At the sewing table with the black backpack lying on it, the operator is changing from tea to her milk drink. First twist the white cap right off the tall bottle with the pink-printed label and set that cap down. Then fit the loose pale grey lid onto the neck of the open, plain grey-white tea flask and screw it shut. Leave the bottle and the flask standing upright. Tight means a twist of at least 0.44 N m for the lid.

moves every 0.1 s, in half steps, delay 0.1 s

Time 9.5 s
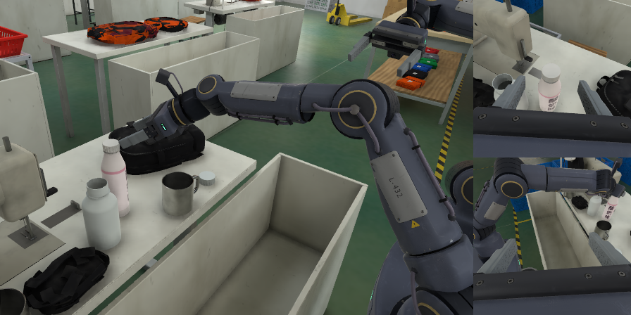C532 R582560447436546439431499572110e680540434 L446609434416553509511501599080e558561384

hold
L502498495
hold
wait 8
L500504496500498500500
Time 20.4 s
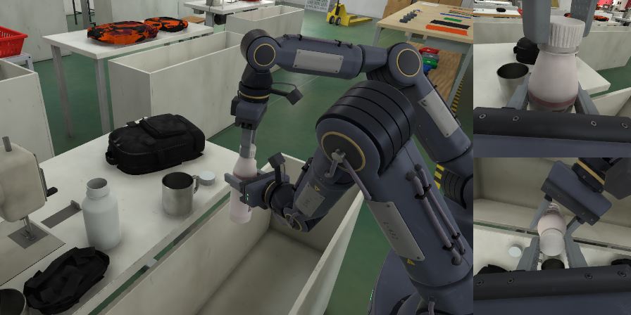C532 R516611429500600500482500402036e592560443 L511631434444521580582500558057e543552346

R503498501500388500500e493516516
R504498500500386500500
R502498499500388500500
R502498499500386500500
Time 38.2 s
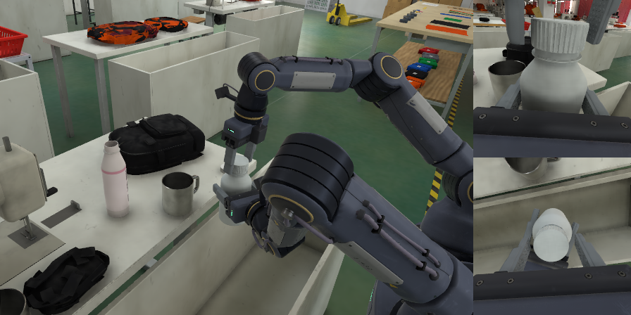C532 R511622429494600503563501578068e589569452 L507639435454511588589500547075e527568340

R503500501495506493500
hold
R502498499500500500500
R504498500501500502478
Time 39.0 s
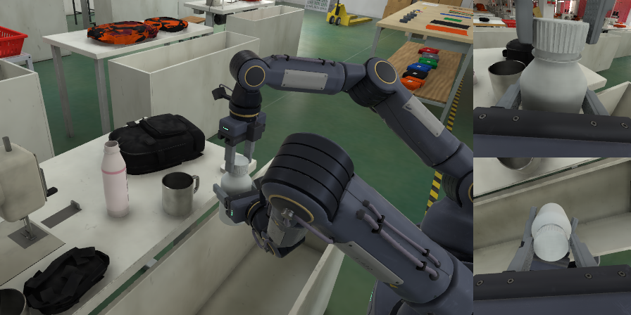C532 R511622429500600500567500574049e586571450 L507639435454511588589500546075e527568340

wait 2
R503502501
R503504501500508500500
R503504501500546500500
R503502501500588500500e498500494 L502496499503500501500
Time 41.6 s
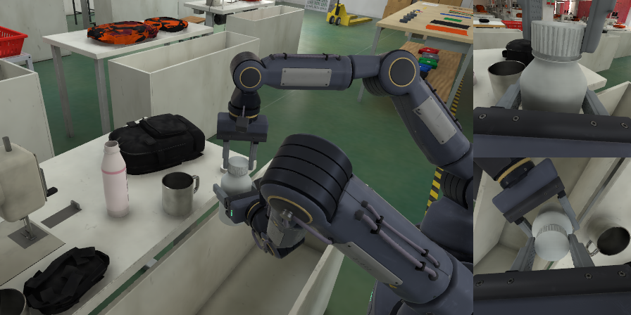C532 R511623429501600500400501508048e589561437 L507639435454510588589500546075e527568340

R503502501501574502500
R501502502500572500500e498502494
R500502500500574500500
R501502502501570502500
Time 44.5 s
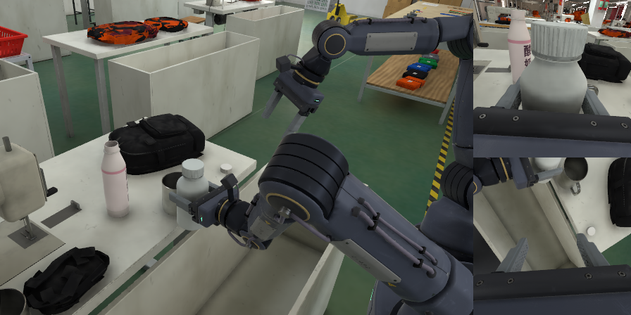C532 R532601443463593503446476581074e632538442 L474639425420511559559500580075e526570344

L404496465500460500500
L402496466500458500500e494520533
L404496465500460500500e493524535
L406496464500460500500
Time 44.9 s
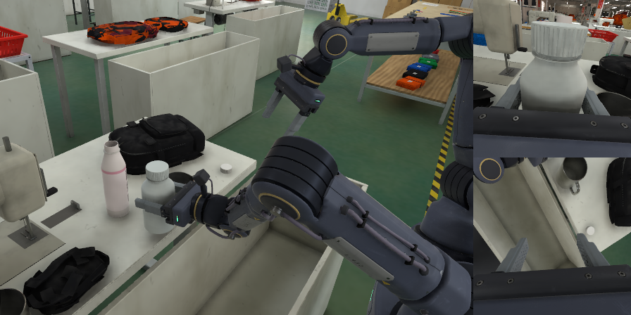C532 R532601443463593503446476581074e632538442 L456639419408511538538500592075e525573348

L406496464500460500500
L409506467500464500500
L412522473500472500500
L432532480500484500500
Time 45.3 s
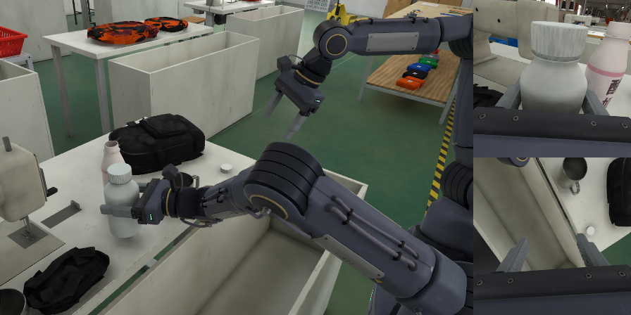C532 R532601443463593503446476581074e632538442 L434640411401511509509500600075e521583356

L461532488
L487524494
L499514498
L502506499
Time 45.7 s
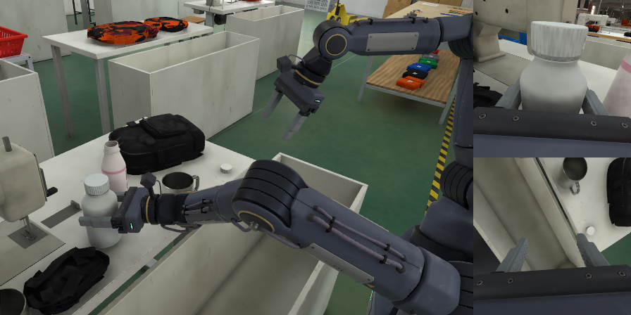C532 R532601443463593503446476581074e632538442 L426646409401511504504500600075e519589357

L502500499
hold
hold
L502500499500500500523
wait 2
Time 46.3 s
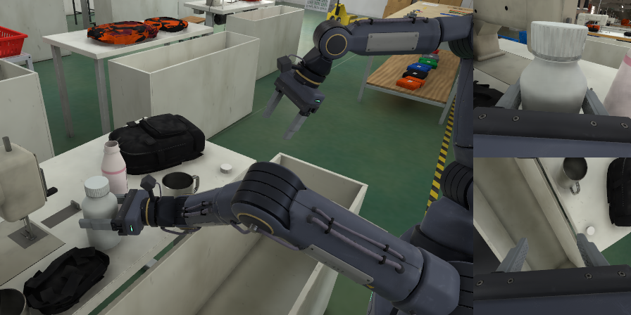C532 R532601443463593503446476581074e632538442 L426647409401511504504500600075e519590357

hold
hold
hold
L507496501
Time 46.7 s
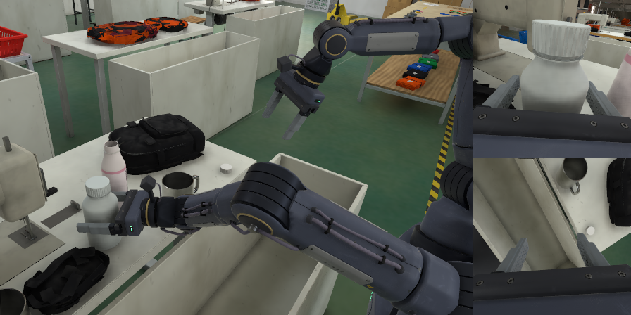C532 R532601443463593503446476581074e632538442 L426647409401511504504500600098e519590357

L517492500499500498500
L534486499500500494500
L552478496500498489500
L576474496499500486500
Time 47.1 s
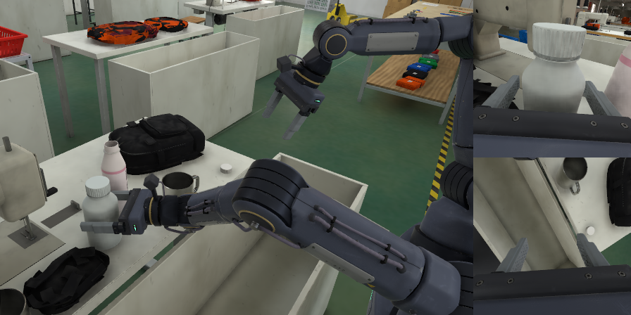C532 R532601443463593503446476581074e632538442 L429646409401513504504500600098e520587356

L593468495500500483500
L595466495499500481500
L587468497500500483500
L568476497499498486500
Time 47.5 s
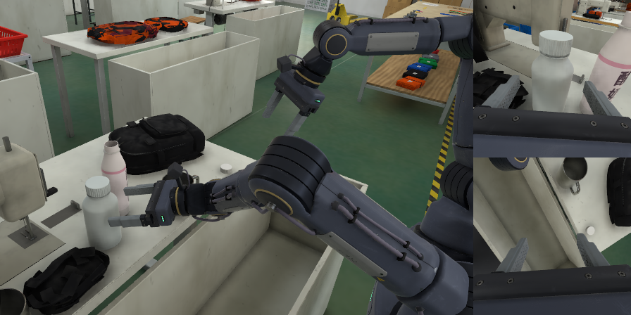C532 R532601443463593503446476581074e632538442 L446640408403524505505500600098e525574352

L545486499
L526492500500500496500
hold
R502498499 L504496499499500498500
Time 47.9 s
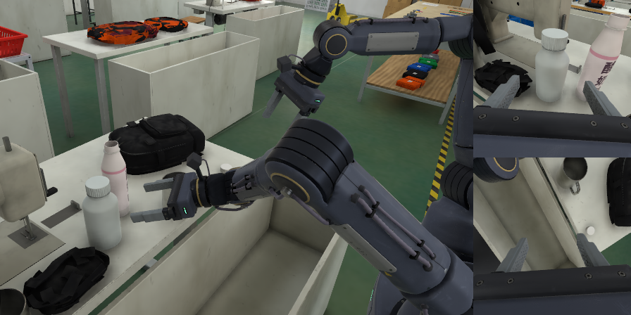C532 R532601443463593503446476581074e632538442 L457637408405530504504500600098e529567349

hold
hold
hold
hold
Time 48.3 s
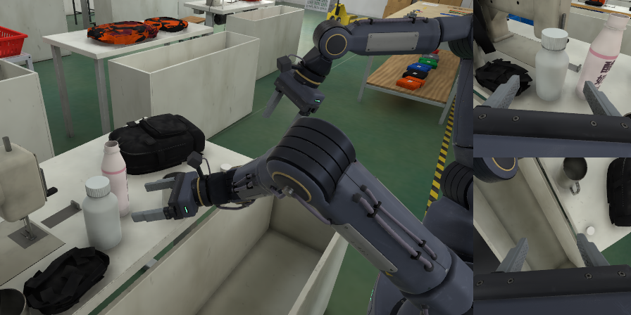C532 R532601443463593503446476581074e632538442 L457637408405531504504500600098e530567349

hold
hold
hold
hold
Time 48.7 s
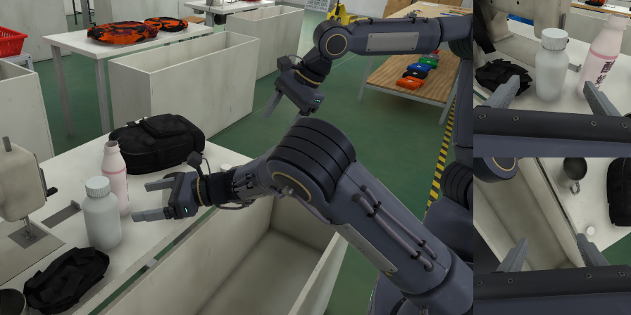C532 R532601443463593503446476581074e632538442 L457637408405531504504500600098e530567349

hold
hold
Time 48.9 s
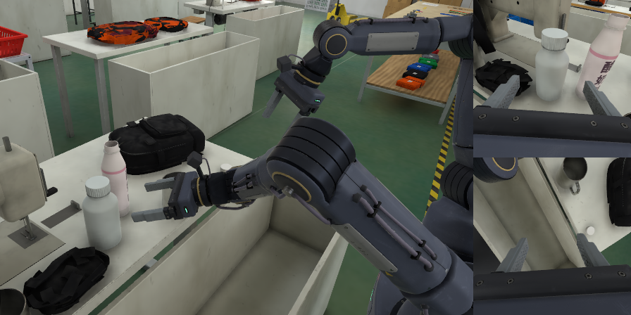C532 R532601443463593503446476581074e632538442 L457637408405531504504500600098e530567349

hold
hold
hold
hold
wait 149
done
